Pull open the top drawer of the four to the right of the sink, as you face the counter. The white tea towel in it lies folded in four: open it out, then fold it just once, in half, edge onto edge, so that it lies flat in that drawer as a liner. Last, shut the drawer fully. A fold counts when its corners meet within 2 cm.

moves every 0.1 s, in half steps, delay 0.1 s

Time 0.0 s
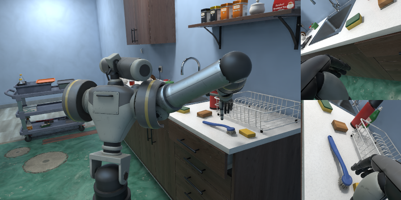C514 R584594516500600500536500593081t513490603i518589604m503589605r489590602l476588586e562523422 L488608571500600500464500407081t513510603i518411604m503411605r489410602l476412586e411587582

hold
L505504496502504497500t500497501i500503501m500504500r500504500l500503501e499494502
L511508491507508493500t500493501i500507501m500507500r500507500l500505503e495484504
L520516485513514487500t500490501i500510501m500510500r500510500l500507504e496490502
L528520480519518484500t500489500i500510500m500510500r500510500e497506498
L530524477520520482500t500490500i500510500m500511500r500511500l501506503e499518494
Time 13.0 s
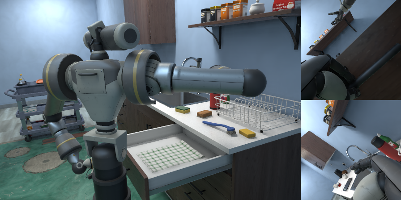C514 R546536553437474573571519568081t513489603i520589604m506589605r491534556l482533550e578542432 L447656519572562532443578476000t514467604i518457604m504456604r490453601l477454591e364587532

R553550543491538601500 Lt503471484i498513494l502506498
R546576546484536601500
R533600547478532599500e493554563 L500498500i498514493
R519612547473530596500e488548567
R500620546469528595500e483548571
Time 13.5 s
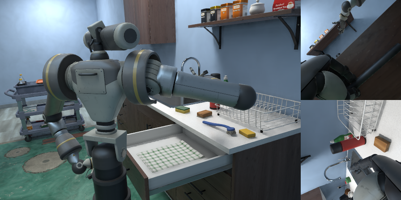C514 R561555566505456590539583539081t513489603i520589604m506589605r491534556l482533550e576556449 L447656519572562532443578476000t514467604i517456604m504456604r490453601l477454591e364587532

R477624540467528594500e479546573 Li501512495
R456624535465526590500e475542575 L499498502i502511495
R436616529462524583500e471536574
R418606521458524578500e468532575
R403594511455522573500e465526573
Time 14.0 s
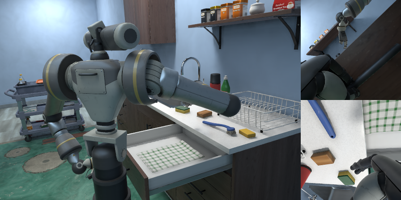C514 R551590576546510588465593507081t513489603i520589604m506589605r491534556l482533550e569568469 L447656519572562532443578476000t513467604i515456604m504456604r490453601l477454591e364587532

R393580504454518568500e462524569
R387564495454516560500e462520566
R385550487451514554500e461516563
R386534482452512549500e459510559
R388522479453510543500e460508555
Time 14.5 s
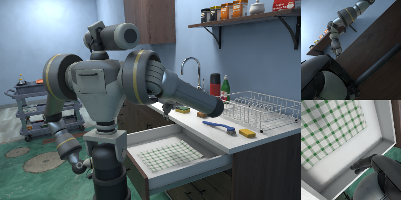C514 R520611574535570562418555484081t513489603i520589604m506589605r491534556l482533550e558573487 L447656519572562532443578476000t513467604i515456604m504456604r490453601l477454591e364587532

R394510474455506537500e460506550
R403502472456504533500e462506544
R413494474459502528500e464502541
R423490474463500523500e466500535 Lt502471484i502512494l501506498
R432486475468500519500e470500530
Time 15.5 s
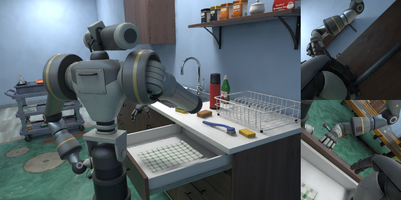C514 R479609560497600502405498470081t513489603i520589604m506589605r491534556l482533550e543574504 L447656519572562532443579476000t514468604i521457604m504456604r490453601l477455591e364587532

R491496496
hold
Li495512494l501507498
hold
hold
R500520500t500502501i500495501m500498500 Lt501479491i494508496r500501500l501503499
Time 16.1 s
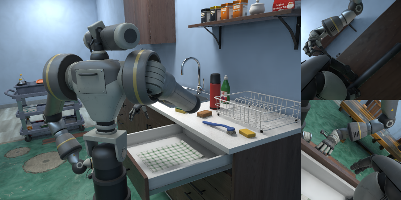C514 R477608559496600499405496470081t513489603i520589604m506589605r491534556l482533550e542574505 L447656520572562533443579476000t514468604i523458604m504456604r490454601l477455591e364587532

R503544499t500506501i500491501m500494500 Lt500495498i498502499m500501500r500501500l500501500
R504562501t500509501i500489501m500491500 Lt500501500i501500500m500499500r500499500l500499500
R503570502t500510501i500490500m500490500 Li503500500l500499500
R503574502t500510500i500490500m500489500 Li501499500m500499500r500498500
R503574502500502500500t500510500i500490500m500489500 L497498498t500500499m500498500r500498500l499499500
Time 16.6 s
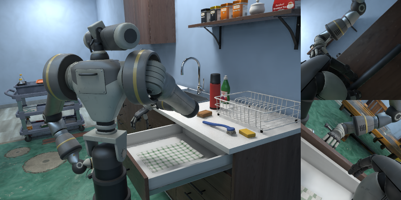C514 R478624559496600499405496470061t513502605i520573605m505577605r491534556l482533550e539580502 L447656519572562532443579475003t514471604i523455605m504455604r490452601l477453592e364586532

R504576501t500511500i500494500m500489500 L482486490t500503500i500495500m500495501r500495500l499495500
R504574501t500510500i500496500m500495500 L465470488t499507500i498490500m500490501r500492500l499490500e459474489
R503572502t500503500i500496500m500495500 L454458507502500508500t499510500i494486499m500488500r500491501l500488500e437450489
R503570502t500503500 L451454536505498518500t499511500i497487500m500487500r500490501l501490500
R503558502t500507499i500496499m500495499r500500499 L456454564505498525500t500507500i498492500r500492500l500491500
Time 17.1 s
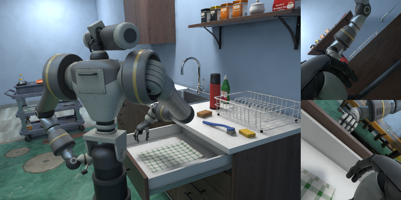C514 R479645559496600499405495470040t513512605i520565606m505566605r491534556l482533550e532586501 L438648522567566533438575476029t513482604i519440605m504440605r490441602l477440592e352576531

R503542499t499500500i500499500m500499500 L463456582505498532500i499497501m500496500r500495500
R500520500t499500500 L466456588503496534500l500497500
Rt500498500 L466454588501496534500
L472450587495496533500i499500500
L479446580490496532500
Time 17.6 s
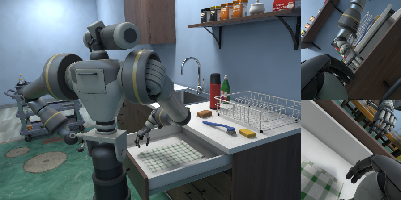C514 R479650560496600499405496470037t512514604i520564606m505564605r491534555l482533550e530587501 L428636545542583535419552474036t513485604i518437605m504436605r490436602l477434592e339552529

L487452561486498527500
L492462543486498520500
L497466537487498515500
L499468533485498514500
L499472526487498513500
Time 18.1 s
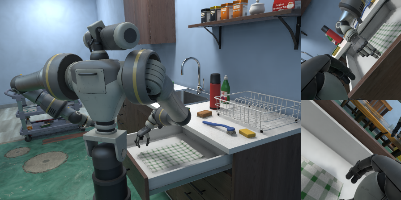C514 R479650560496600499405496470037t513514604i520564606m505564605r491534555l482533550e530587501 L425625558524594524411532467036t513485604i518437605m504436605r490436602l477434592e335542527

L500474522488498511500
L502476521489498509500
L502476521486498510500
L501474523485498511500
L501470527487496513500e513464523
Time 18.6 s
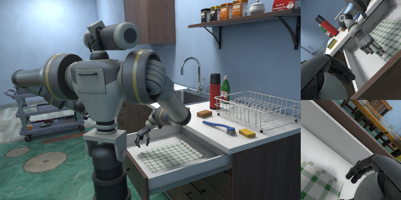C514 R479650560496600499405496470037t513514604i520564606m505564605r491534555l482533550e530587501 L425618564515598513409519463036t513485604i518437605m504436605r490436602l477434592e337534531

L501468527485496514500e512468521
L502470526485498511500e514474519
L503474524486498510500e513480516
R500500500 L501482516490498508500e511488512
L499492504495500504500
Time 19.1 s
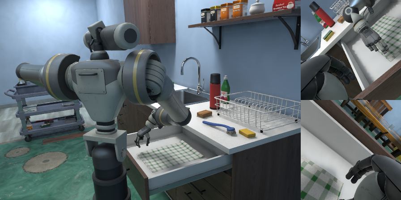C514 R479650560496600499405496470037t513514604i520564606m505564605r491534555l482533550e530587501 L425611569505600502409505459036t513485604i518437605m504436605r490436602l477434592e339529535

hold
L500500500
hold
Lt500501500i500498500
Lt500507501i501491501m500495501r500506498l500502500
Lt500516501i501484501m500487502r501522487l502515496
Lt500522500i502479499m501479501r502528470l505530482
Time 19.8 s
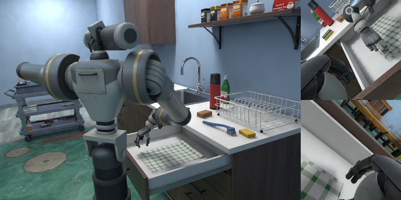C514 R479650560496600499405496470037t513514604i520564606m505564605r491534555l482533550e530587501 L425611569504600500409504459040t513487604i518434606m504435605r490438602l477435592e340528536

Lt500518498m502480499r502520463l505528467
Lt500511498i501491498r501508472l502515467
hold
hold
R500504500 Lr500500496l500500496
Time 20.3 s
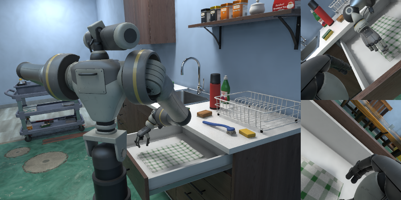C514 R479650560496600499405496470037t513514604i520564606m505564605r491534555l482533550e530587501 L425611569504600500409504459081t513511603i520411604m506411605r491467560l482467554e340528536

R504518498 Lr500499497l500500497
R508532496 Lr500499497
R508536496
R505536496
R503528499
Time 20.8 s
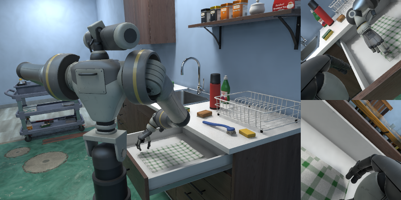C514 R481657559496600499405496470037t513514604i520564606m505564605r491534555l482533550e527589501 L425611569504600500409504459081t513511603i520411604m506411605r491466556l482467551e340528536

R502518501
R500510500
hold
hold
Rt500502500i500498500m500498500
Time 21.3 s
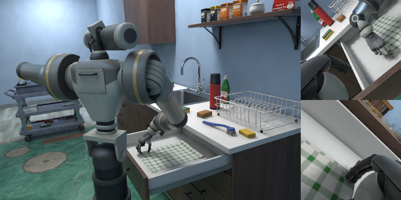C514 R481661559496600499405496470037t512514604i520563606m505564605r491534555l482533550e526590501 L425611569504600500409504459081t513511603i520411604m506411605r491466555l482467551e340528536

Rt500505500i500494500m500495500
Rm500495500
R500502500t500505500i500494500m500495500
Rt500505500i500494500m500495500
Ri500494500m500495500
Rt500505500i500493500m500495500
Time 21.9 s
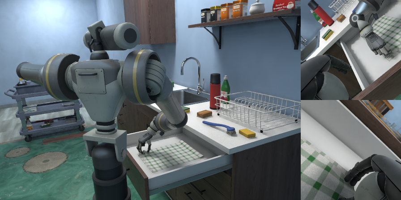C514 R481661559496600499405496470025t512518605i520555606m505557605r491534555l482533550e526590501 L425611569504600500409504459081t513511603i520411604m506411605r491466555l482467551e340528536

Rt500506500i500493500m500495500
Rt500506500i500492499m500495500
Rt500506500i500492499m500495500
Rt500507499i500493499m500495500
Rt500508499i500494499m500495500
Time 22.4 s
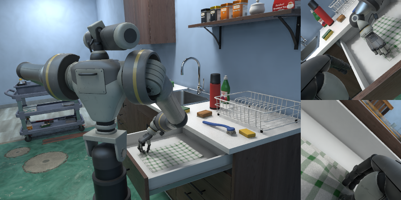C514 R481661559496600499405496470012t512523605i520545606m505549605r491534555l482533550e526590501 L425611569504600500409504459081t513511603i520411604m506411605r491466555l482467551e340528536

Rt500508499i500495499m500495500
Ri500496499m500495500
Rt500506500m500494500
Rt500506500i499497499m500494500
Rt500503499i499499500m500499499
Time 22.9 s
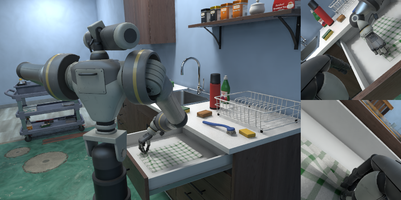C514 R481661559496600499405496470000t513528605i521540605m506541606r491534555l482533550e526590501 L425611569504600500409504459081t513511603i520411604m506411605r491466555l482467551e340528536

Rt501514496i497494498m499494497
Rt502523491i496490495m498489494r500500498l500500498
Rt503529488i495487494m498487493
Rr500500497l501500498
Rl501501498
Rr500500498
Rr500500498l500500498
R503498499r500500498l500500498 Lt500498501i500502501m500502500
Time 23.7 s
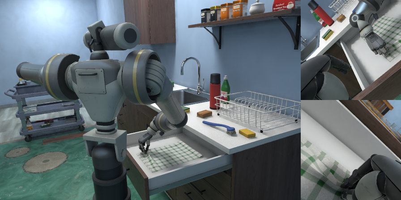C514 R481661559496600499405496470000t512530605i520539605m505539606r492534552l483533546e526590501 L425611569504600500409504459081t513511603i520411604m506411605r491466555l482467551e340528536

R508480496r500500498e524492497 Lt500495501i500505501m500506500
R513460492r500500498l500501498 Lt500492501i500508501m500509500
R521446488497504501500r500501498 Lt500490501i500509500m500510500
R528444480493510500500 Lt500489500i500510500m500510500
R534450475488520499500l500501499 Lt500489500i500510500m500510500
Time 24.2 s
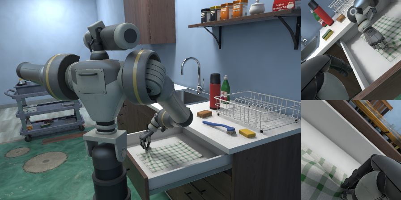C514 R484651556496600498404495473000t512530605i520539605m505539606r492534548l482534544e536587497 L425611569504600500409504459066t513501605i520422605m506421605r491466555l482467551e340528536

R539460471487528498500r500501499 L504502501t500490500i500510500m500511500
R540468469486532500500 L526510501t500498500i500506500m500504500e519510522
R540472469484532499500 L550518501499500502500t500490499i500504499m500504499r500500499l500500499e537522542
R540476469484532499500r500501499 L573526499t500499500i500501500m500502500r500501500e550536554
R539476471484534499500 L588532500499500502500t500497500i500503500m500504500e565542561
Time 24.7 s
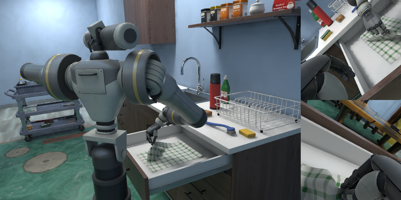C514 R495641548495599486400495500000t512530605i520539605m505539606r492535547l482535543e550585485 L433614570503600500409503459042t513487604i520433605m506433605r491466555l482467550e347532544

R538478470484534499500 L593534499499500502500t500496500m500502500
R536480472484532499500 L597534501501500503500t501481497i500509499m499508498r500499498l501500499
R534486472483532500500 L595536500501500503500t500499500i500501500m500501500r500499500l501500500
R534486475483532500500 L592538497499500502500
R533488477484532499500 L582546493499500502500r500500501l500500501
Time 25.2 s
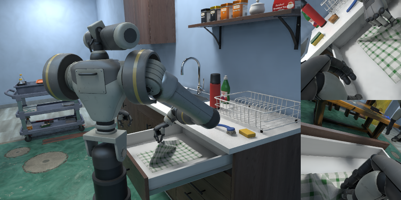C514 R505636539489596473405499532000t512530605i520539605m505539606r492536547l482535543e559581473 L459623569501600499409500459029t513479604i520438605m505438604r492466555l482467549e370544559

R531492475484532499500 L567554490e575546522
R530494477484534499500 L546562486
R529496479484534499500 L530564482500500500500
R526496479484532499500e522480469 L516564480
R527498478484532499500 L510562482
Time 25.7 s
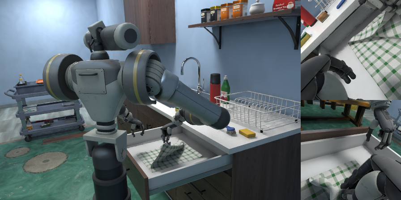C514 R513634533481591463420507560000t512530605i520539604m505539606r492536547l482535543e565577463 L473639565499600498409499459036t513485605i520436605m506436605r492466555l482467550e384557561

R529500479484532499500 L506554485
R529500479484532499500 L505542486
R526498479485532497500 L503522492
R525498481487530498500 L501506498
R520500485490522500500
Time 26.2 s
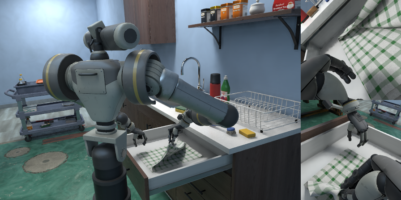C514 R520633527470585458442519579000t512530605i520539604m505540606r492536547l482535543e569573454 L474650562499600498409499459037t513485605i520436605m506436605r492466555l482467550e386565558

R514500490493514500500 L500500500
R506500495496508499500m498487492
hold
hold
hold
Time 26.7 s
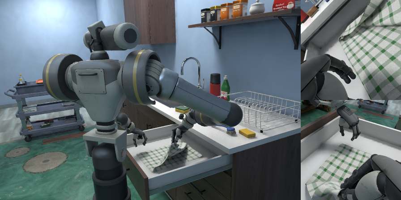C514 R522633525466583457450523584000t512530605i520539604m506539606r492536547l482535543e570572452 L474650562500600498409499459037t513485605i520436605m506436605r492466555l482467550e386565558

hold
L510516490
L519532479
L521538476
L519538479e526528491
R500500500 L511532488
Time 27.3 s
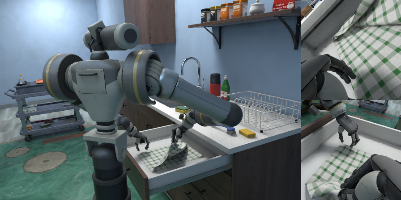C514 R522633525466583457450523584000t512530605i520539604m506539606r492536547l482535543e570572452 L479658558500600498409499459037t513485605i520436605m506436605r492466555l482467550e391571556

L503522495
L501512498
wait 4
L500502500
hold
L500502500
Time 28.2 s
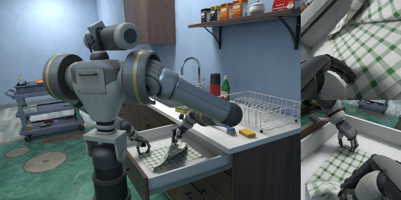C514 R522633525466583457450523584000t512530605i520539604m506539606r492536547l482535543e570572452 L479661557500600498409499459037t513485605i520436605m505436605r492466555l482467550e392574555

Lm500499501
hold
Lt500498500i500501500m500501501
Lt500495500i500505500m500504500
Lt500495500m500505500
Lt500495500i500505500m500505500
Lt500495500i500505500m500505500
Li500505500m500505500
Lt500495500i500505500m500506500
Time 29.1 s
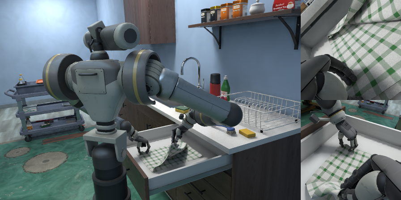C514 R522633525466583457450522584000t512530605i520539604m506539606r492536547l482535543e570572452 L479661557500600498409499459025t513480605i520444605m506441606r492466555l482467550e392574555

Lt500495500i500505500m500506500
Lt500494500i500505500m500506500
Lt500493499i500505500m500506499
Lt500492499i500505500m500507499
Lt500492499i500506500m500502499
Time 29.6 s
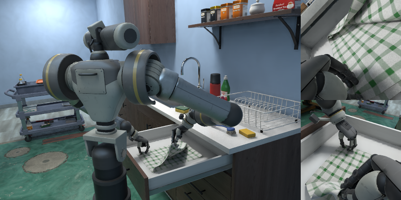C514 R522633525466583457450522584000t512530605i520539604m506539606r492536547l482535543e570572452 L479661557500600498409499459013t513475605i520451606m506447606r492466555l482467550e392574555

Li500506500
Lt500495500i500506500
Lt499495500i500506498
Lt499495500i500505498
Lt500494500
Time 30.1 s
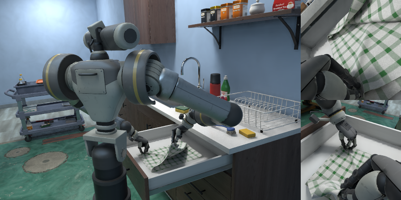C514 R522633525466583457450522584000t512530605i520539604m506539606r492536547l482535543e570572452 L479661557500600498409499459001t513469605i520461604m506448605r492466555l482467550e392574555

Lt500492499
Lt500491499
Lt501487496i499504499m499504499l500500499
Lt503479491i497507497m499509497r500500498l500500498
L499502502t504471487i495511495m499513495l501500498
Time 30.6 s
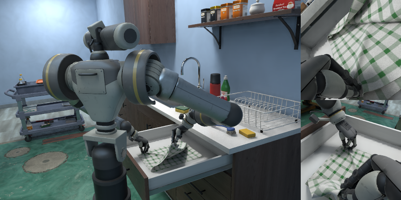C514 R522633525466583457450523584000t512530605i520539604m506539606r492536547l482535543e570572452 L479661557500600498409499459000t511463605i521462604m505449605r492466555l482467550e392574555

Lt504477489r500500497l501500498
Lt504481491l501499498
Lr500500498
Lr500500498l500500498
L500494500r500500498l500500498
L502478501r500500498
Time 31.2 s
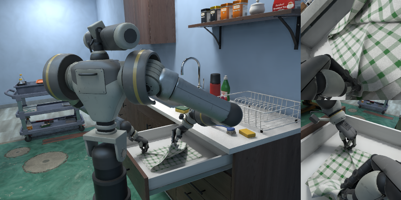C514 R522633525466583457450523584000t512530605i520539604m506539606r492536547l482535543e570572452 L479661557500600498409499459000t512456603i520463604m505453604r492466551l482467546e392573555

L503466502r500500498l500500498
L506464502r500499498l500499498
L504472501
L502486501r500499499
Lr500499499l500499499
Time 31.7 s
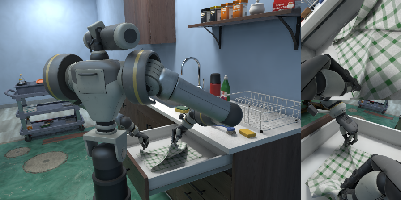C514 R522633525466583457450522584000t512530605i520539604m506539606r492536547l482535543e570572452 L480653557500600498409499459000t512456603i520462604m505453604r492465548l482466543e391569557

L500500500t503490494i498504498m500505497l500499500
Ll500500501
Lt503488493i497506497m500506497r499499500
Lt503484491i497508496m500508496
L502502501t503490494i499503498m500505497r500500501
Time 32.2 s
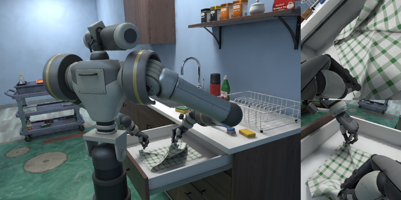C514 R522633525466583457450523584000t512530605i520539604m506539606r492536547l482535543e570572452 L480653557500600498409499459000t512455602i519462604m505453604r491464548l482465544e391569557

L501508503t501509501i501489502m501494500r500500503l500500502
L502510504t500527504i501474503m500486501r500501504l501502504
L502510504t501532504i501471502m500483501r500502506l500501503
L502508504t501528502i500483500m500484501
Li499490499l500500501
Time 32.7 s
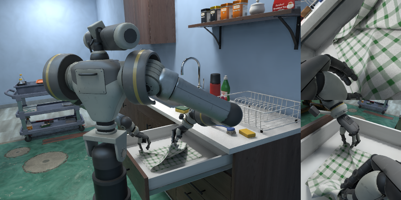C514 R522633525466583457450523584000t512530605i520539604m506539606r492536547l482535543e570572452 L480656558499600498409499459036t513484605i521436606m505435605r492466554l482467547e392570557

L500500500r500500502l500500501
Lt500503500r500500501l500500501
Ll500500501
Ll501501502
Ll501500501
Ll501500501
hold
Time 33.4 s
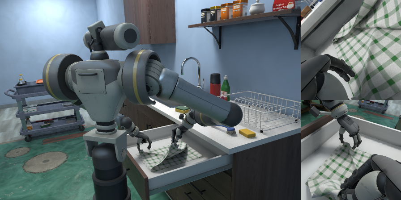C514 R522633525466583457450523584000t512530605i520539604m506539606r492536547l482535543e570572452 L480656558500600498409499459047t513491605i520431605m505431605r492466556l482467550e392570557

L500504500503500502500
L503510499508500503500
L503516499511500502500
L503520499511500502500
L502520501
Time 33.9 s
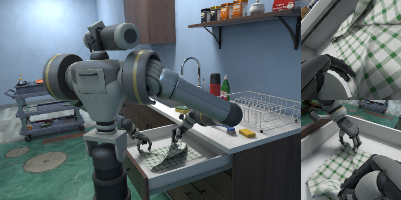C514 R522633525466583457450523584000t512530605i520539604m506539606r492536547l482535543e570572452 L481659558498600505409500459047t513491605i520431605m505431605r492466556l482467550e393574555

L500518500
L500512500
hold
hold
hold
L500502500501500503500t500496500i500504500m500503500
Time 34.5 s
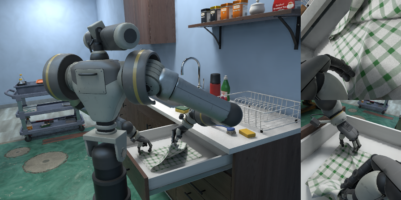C514 R522633525466583457450523584000t512530605i520539604m506539606r492536547l482535543e570572452 L481661559497600506409500459047t512491605i520431605m505431605r492466556l482467550e394576554

L500502500499500504500t500495500i500505500m500505500
Lt500495500i500505500
Lt500495500i500505500m500505500
Lt500496500i500505500m500505500
Lt500496500i500505500m500505500
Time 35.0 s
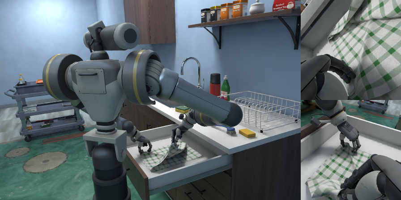C514 R522633525466583457450523584000t512530605i520539604m506539606r492536547l482535543e570572452 L481661559496600505409498459035t512485605i520437605m505437605r492466556l482467550e395575555

Lt500496500i500505500m500505500
Lt500495500i500506500m500505500
Lt500495500i500506500m500505500
Lt500495500i500507500m500505500
Lt500494500i500507500m500505500
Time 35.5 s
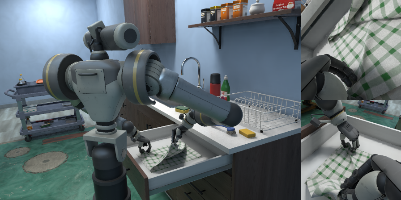C514 R522633525466583457450522584000t512530605i520539604m506539606r492536547l482535543e570572452 L481661559496600505409498459024t512480605i521441606m505445605r492466556l482467550e395575555

Lt500494500i499508499m500505500
Lt500494500i499509499m500505500
Lt500494500i499508499m500505500
Lt500493500i500507500m500505500
Lt500492499i500507499m500506499
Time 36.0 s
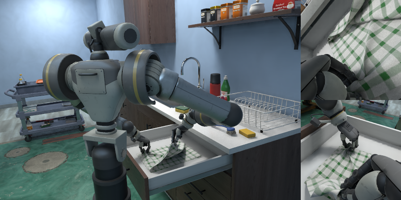C514 R522633525466583457450522584000t512530605i520539604m506539606r492536547l482535543e570572452 L481661558496600505409498459010t512473605i520450606m505452606r492466556l482467550e395575555

Lt500491499i500508499m500506499
Lt501491499i499508499m500506500
Lt501496499i499507499m500506500
Li499507498m500507499
Lt501486496i498506498m499505497
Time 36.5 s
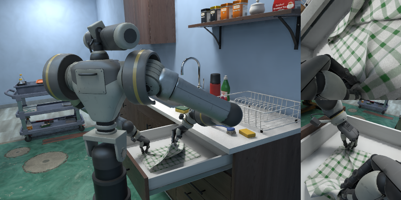C514 R522633525466583457450522584000t512530605i520539604m506539606r492536547l482535543e570572452 L481661558496600505409498459003t512473606i521457606m506457607r492466556l482467550e395575555

Lt502476493i497508497m499508495r500500498l500500498
Lt503468488i496512495m498511493
Lt504468486i496513494m498513492r500500497l500500498
Lt504468486i495513494l501500498
L499502502t504467486m496514492r500500498
L501488503i495513494r500500498l500500498e502486508
